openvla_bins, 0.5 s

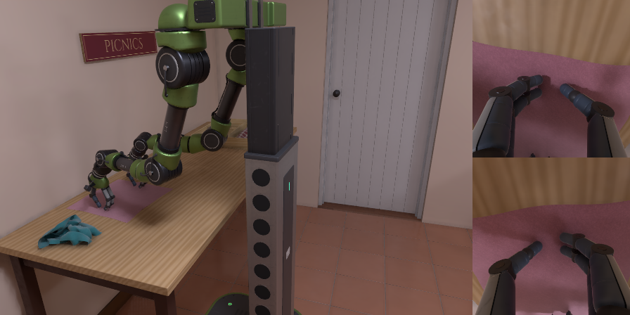R -484 129 1750, 4 94 34, 90 12 -42, 27, tips 0 -23 146, 12 21 147, -12 21 147. L -580 207 1548, 4 94 34, -93 -10 36, 27, tips 0 22 145, 12 -21 147, -12 -21 147. Base. Camera 726, -3 -94 -34

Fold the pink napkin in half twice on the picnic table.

128 129 129 128 128 128 54 128 128 128 128 128 128 128 128 128 128 129 129 128 128 128 53 128 128 128 128 128 128 128 128 128 128 128 128
